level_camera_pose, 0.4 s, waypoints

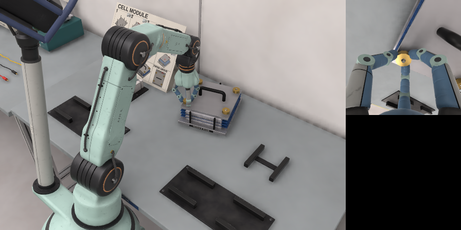R 33 898 1102, 0 100 0, 90 0 -43, 22, tips 0 -20 146, 17 9 146, -13 13 146. Base. Camera 991, -2 66 75, 100 2 0
R508725526500600500590500457022t500500500i500500500m500500500 B500500500

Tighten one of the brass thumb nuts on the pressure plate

R508724526500600500569500428001t501521489i467491479m518480487
